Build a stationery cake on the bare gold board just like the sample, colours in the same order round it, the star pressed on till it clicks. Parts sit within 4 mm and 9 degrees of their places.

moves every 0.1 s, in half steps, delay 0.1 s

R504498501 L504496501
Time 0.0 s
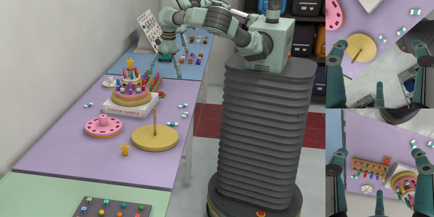C525 R520644747500600500457500410142t500418647i571541647m429541647e574597792 L507642643500600500543500590142t500582647i571459647m429459647e551573589

hold
R502498500500502502500
R500498502
R495500503499506504500
R493500505497508506500
R489502504496510510500e501502504
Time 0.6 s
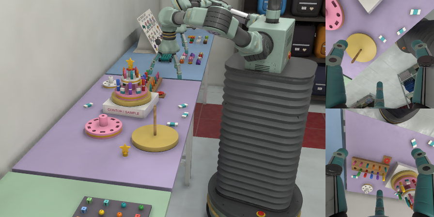C525 R519645747498600500454499411142t500418647i571541647m429541647e574597792 L507642643500600500543500590142t500582647i571459647m429459647e551573589

R487502506496512512500e503502507
R483502505496514514500e503502507
R479504507495516515500e505504509
R474504508495516517500e506504511
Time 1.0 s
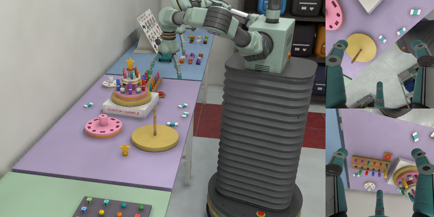C525 R516645748491600498448493415142t500418647i571541647m429541647e575597794 L507642643500600500543500590142t500582647i571459647m429459647e551573589

R470504509493518521500e506506513
R466500511492518523500e510506516
R464500512490520527500e509508518
R460498512489520529500e511504518
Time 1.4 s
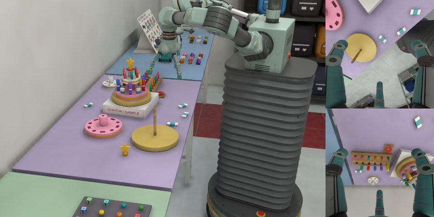C525 R510646749481598496442485420142t500418647i571541647m429541647e576598797 L507642643500600500543500590142t500582647i571459647m429459647e551573589

R455494513489520533500e509506518
R451490512486518534500e511508520
R449486514486516536500e515508523 L502498500
R447484514483514540500e513512522
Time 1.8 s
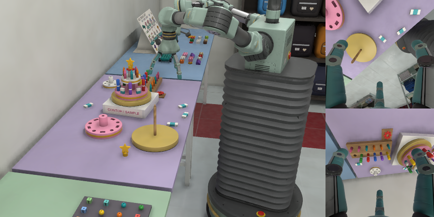C525 R502646751462592492437469429142t500418647i571541647m429541647e579598800 L507642643500600500543500590142t500582647i571459647m429459647e551573589

R447476514483512542500e516510525
R448470510483508544500e518510525
R452464509483504546500e518508525
R457458505482500548500e518510525
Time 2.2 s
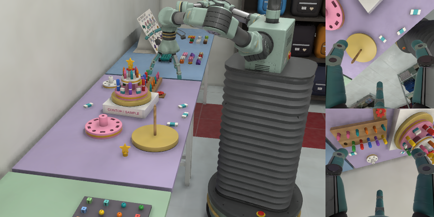C525 R490641753439578487444445438142t500418647i571541647m429541647e582599804 L506642643500600500543500590142t500582647i571459647m429459647e551573589

R461452502480496549500e522508528 L504496501
R468448497480492549500e522512528
R479444493480486549500e522514528
R490440484480480547500e524512528
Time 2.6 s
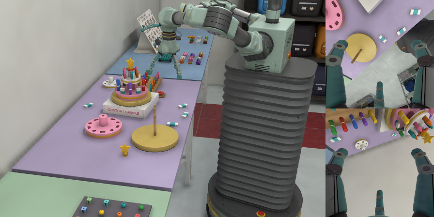C525 R483632752420556477465426443142t500418647i571541647m429541647e586600809 L507642643500600500543500590142t500582647i571459647m429459647e551573589

R501438478480474547500e526510528
R515436470483468546500e524512526
R528434464483464546500e526510526
R539434460485460544500e526506524
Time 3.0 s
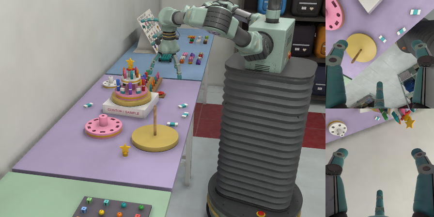C525 R484621747414530458495414448142t500418647i571541647m429541647e591601814 L507642643500600500543500590142t500582647i571459647m429459647e551573589

R552434456487454543500e525504522
R562434455492450539500
R570438454496448538500
R574444457501448535500e515498510
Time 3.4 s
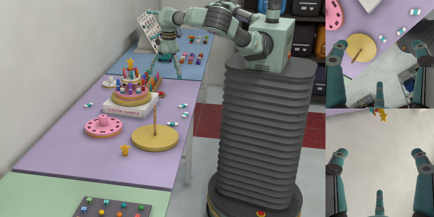C525 R491611740422510438525414456142t500418647i571541647m429541647e595601818 L507642643500600500543500590142t500582647i571459647m429459647e551573589

R575452461505448529500e511498508
R576464468512448524500e507498505
R573478477519450519500e506494503
R569492485524452514500e504492501
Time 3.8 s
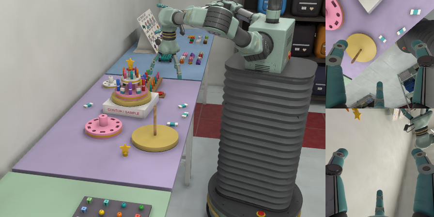C525 R504603733443501418551422464142t500418647i571541647m429541647e598601820 L507642643500600500543500590142t500582647i571459647m429459647e551573589

R566506494531456509500e500490498
R560518504536460504500e497490495
R554532517541466498500e497490495
R548542528544472493500e497490495
